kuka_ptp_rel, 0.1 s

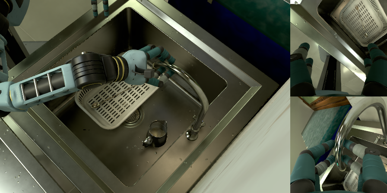R joints 109 79 -80 83 -71 57 -63, 597 -438 550, 83 34 -44, -3 -77 -64, 12, tips 19 -13 129, 19 16 130, -19 15 129, -19 -13 129. L joints 110 1 -86 80 -71 98 -9, 404 -80 402, 0 0 -100, 0 -100 0, 112, tips 19 66 131, 19 -66 131, -19 -66 131, -19 66 131. Torso joints 501. Camera 516 -862 1263, 3 42 -91, 100 -3 2

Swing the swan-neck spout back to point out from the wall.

R: GRIP(0.0)
